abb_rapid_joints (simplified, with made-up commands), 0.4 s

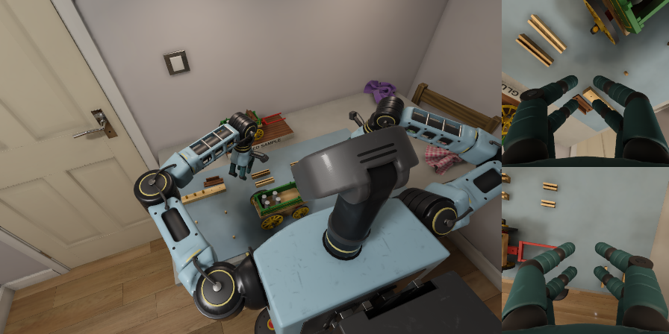R joints 147 90 -129 134 -89 86 -55, 401 -307 986, 34 6 -94, 17 -98 0, 24, tips 19 -20 131, 19 20 131, -19 20 131, -19 -20 131. L joints 99 24 -93 90 -89 94 -157, 499 76 943, 9 10 -99, -74 68 0, 18, tips 19 17 131, 19 -17 131, -19 -17 131, -19 17 131. Torso joints 626. Base. Camera -100 189 1629, 66 -16 -74, -33 -94 -8
T_ROB_R: MoveAbsJ [146.7,90.1,-129.2,134.3,-89.4,85.9,-55.3], v10, fine, tool0;
T_ROB_R: g_MoveTo 24.1;
T_ROB_R: Set_thumb [18.9,-20.3,131.0];
T_ROB_R: Set_index [18.6,20.0,131.3];
T_ROB_R: Set_middle [-18.6,19.6,130.9];
T_ROB_R: Set_ring [-18.6,-19.7,130.8];
T_ROB_L: MoveAbsJ [99.0,24.2,-92.7,90.4,-88.7,93.9,-156.7], v10, fine, tool0;
T_ROB_L: g_MoveTo 18.2;
T_ROB_L: Set_thumb [18.6,17.3,131.0];
T_ROB_L: Set_index [18.6,-17.1,131.1];
T_ROB_L: Set_middle [-18.6,-17.1,130.8];
T_ROB_L: Set_ring [-18.6,17.5,131.2];
Set_torso [625.9];
Set_base [0.0,0.0,0.0];

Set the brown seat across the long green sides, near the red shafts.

T_ROB_R: MoveAbsJ [146.7,90.2,-129.2,134.3,-89.4,86.0,-55.4], v10, fine, tool0;
T_ROB_R: Set_thumb [18.9,-20.6,131.0];
T_ROB_R: Set_index [18.6,19.5,131.3];
T_ROB_R: Set_middle [-18.6,19.5,130.9];
T_ROB_R: Set_ring [-18.6,-19.2,130.8];
T_ROB_L: MoveAbsJ [94.0,24.2,-92.8,62.9,-87.7,90.9,-153.8], v300, fine, tool0;
T_ROB_L: g_MoveTo 18.4;
T_ROB_L: Set_thumb [18.6,17.6,130.6];
T_ROB_L: Set_index [18.6,-17.2,131.3];
T_ROB_L: Set_middle [-18.6,-17.4,130.9];
T_ROB_L: Set_ring [-18.6,17.3,131.3];
Set_base [0.1,0.0,0.0];
